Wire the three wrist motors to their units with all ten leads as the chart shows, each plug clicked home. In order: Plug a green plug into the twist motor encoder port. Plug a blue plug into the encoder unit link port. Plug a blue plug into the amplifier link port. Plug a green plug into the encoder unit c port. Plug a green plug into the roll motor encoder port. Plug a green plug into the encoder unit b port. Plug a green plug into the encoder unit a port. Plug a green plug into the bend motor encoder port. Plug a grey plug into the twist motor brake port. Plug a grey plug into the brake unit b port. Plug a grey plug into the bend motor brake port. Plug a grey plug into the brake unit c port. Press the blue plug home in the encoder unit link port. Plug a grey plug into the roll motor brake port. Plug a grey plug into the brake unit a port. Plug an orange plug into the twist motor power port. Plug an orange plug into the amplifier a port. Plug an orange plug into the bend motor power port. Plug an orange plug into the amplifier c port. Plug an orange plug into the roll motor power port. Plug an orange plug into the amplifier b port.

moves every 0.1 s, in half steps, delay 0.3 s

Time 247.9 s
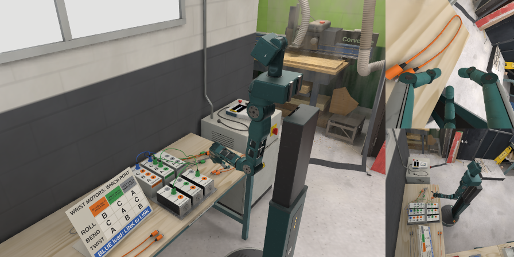C529 R548787654560571536576465445039t500472652i524514652m476514653e572737574

B505500500
B506500500
B507500500
B507500500
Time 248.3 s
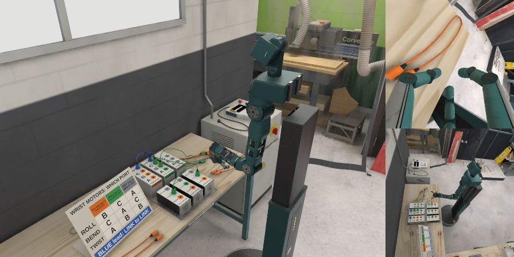C529 R547787654560571537576465445039t500472652i524514652m476514653e571737575

B508500500
B510500500
B511500500
B511500500
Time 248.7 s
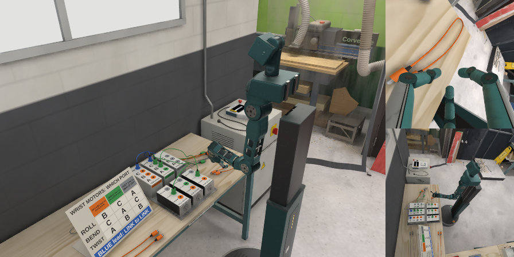C529 R545787656560571537576465445039t500472652i524514652m476514653e569737577

B512500499
B513500499
B514500500
B515500500
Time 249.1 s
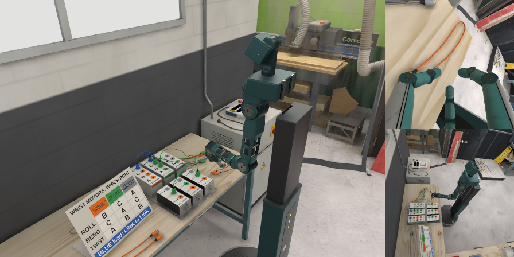C529 R541787659560571537576465445039t500472652i524514652m476514653e566737579

B515500500
B516500500
B516500500
B517500500
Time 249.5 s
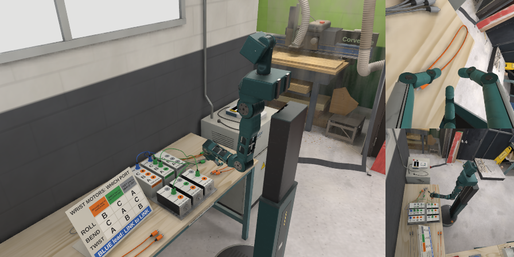C529 R537787663560571537576465445039t500472652i524514652m476514653e561737583

B517500499
B517500499
B517500500
B518500500
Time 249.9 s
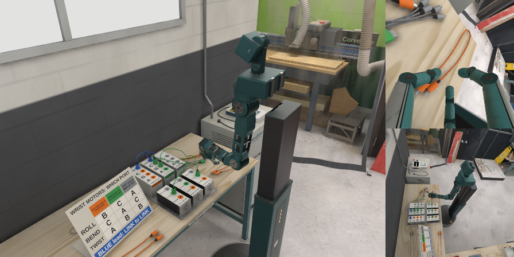C529 R531787667560571536576465445039t500472652i524514652m476514653e556737587

B518500500
B517500500
B517500500
B518500499
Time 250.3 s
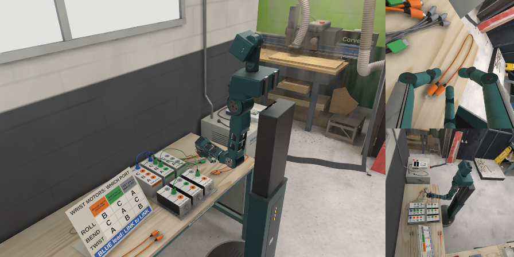C529 R526787672560571536576465445039t500472652i524514652m476514653e550737592

B517500499
B517500500
B516500500
B516500500
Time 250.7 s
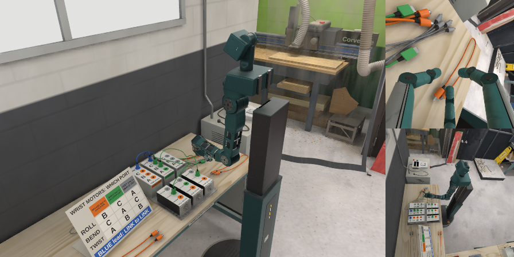C529 R520787676560571536576465445039t500472652i524514652m476514653e544737596

B515500500
B515500500
B515500500
B514500500
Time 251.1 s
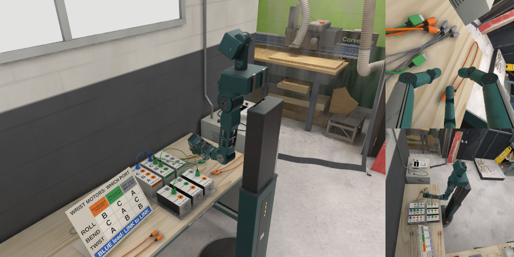C529 R515787681560571536576465445039t500472652i524514652m476514653e539737601

B513500499
B512500499
B511500500
B510500500
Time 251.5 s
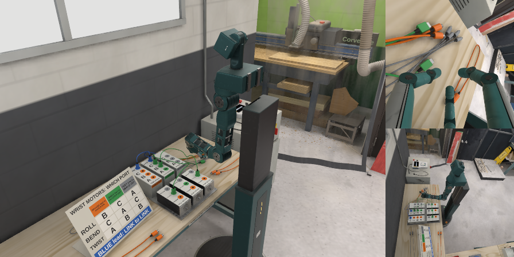C529 R510787685560571536576465445039t500472652i524514652m476514653e534737605

B509500500
B508500500
B507500500
B506500500
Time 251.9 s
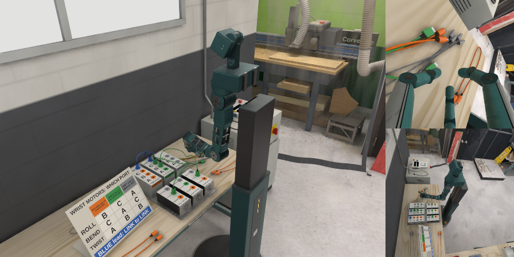C529 R506787687560571536575465445039t500472652i524514652m476514653e530737608

B505500500
B504500500
B503500500
B502500500
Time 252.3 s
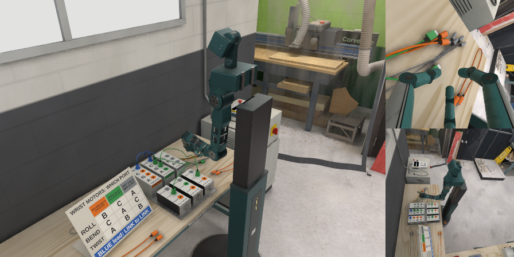C529 R504787689560571536575465445039t500472652i524514652m476514653e528737610

hold
hold
R500502500
R502514499
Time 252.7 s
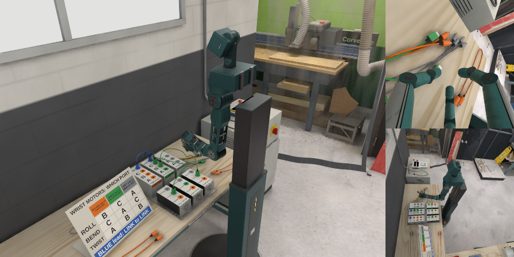C529 R503787690560571536575465445039t500472652i524514652m476514653e527737610

R502526499
R502534499
R499534503
R501534502
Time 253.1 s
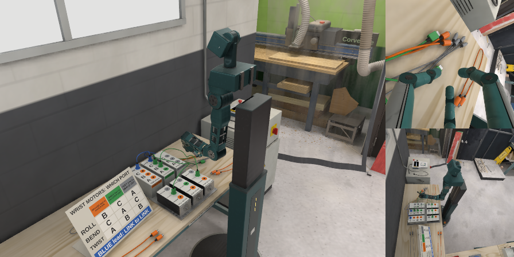C529 R504789690560571536575465445039t500472652i524514652m476514653e527737611

R503534501501498502500
R502534499
R500532500
R500520500
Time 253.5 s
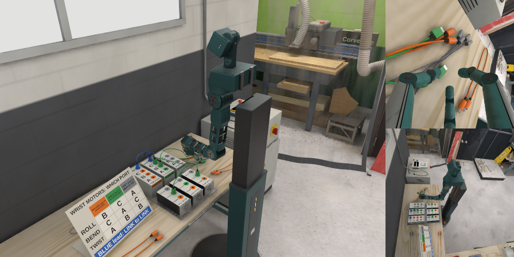C529 R504797690560571536575465445039t500472652i524514652m476514653e526737611

hold
R500500500
hold
R500500500
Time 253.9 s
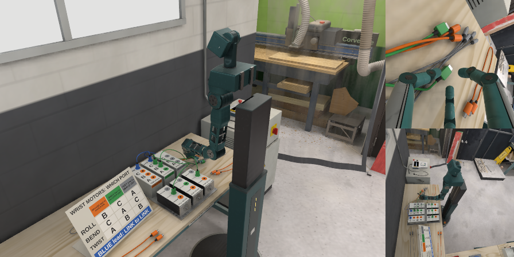C529 R504802690559572537576465445039t500472652i524514652m476514653e526736612

R503504501
R503508503
R505508502500498500500
R505508502
R507510501
R507510501
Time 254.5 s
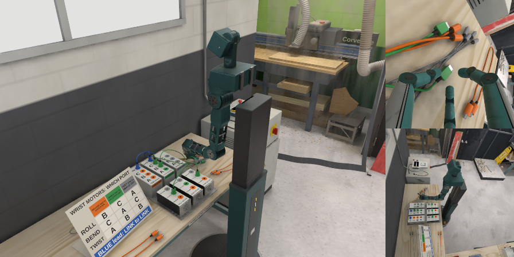C529 R504803690559572537576465445039t500472652i524514652m476514653e526736612

R505510502
R505510502497498499500
R504508505
R504504505500500500500
